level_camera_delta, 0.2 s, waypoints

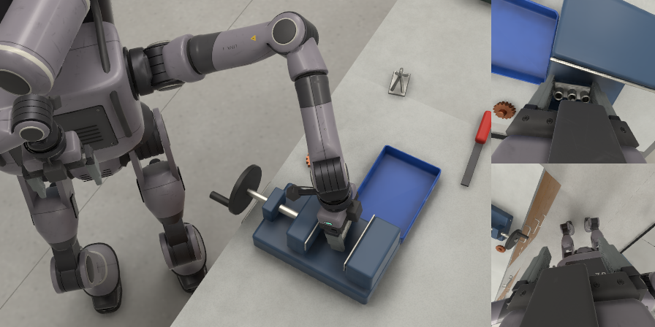R -428 1167 697, 0 100 0, -98 0 -21, 94. L 85 1440 712, 16 99 -7, -43 0 -90, 70. Camera 1507, -7 85 52, 100 9 0

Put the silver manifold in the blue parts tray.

R500500500 L500497500500500500490
